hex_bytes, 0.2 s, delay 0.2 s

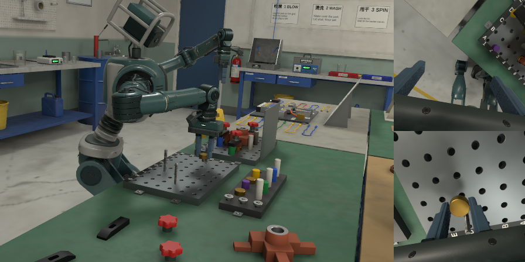R 51 399 1313, 0 100 0, -91 0 41, 31. L 133 204 1920, 0 100 0, 8 0 -100, 110. Base. Camera 467, 2 24 97, 100 -7 0

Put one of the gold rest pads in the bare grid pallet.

7FD80680A800800800FEE800800800800800800000800800800
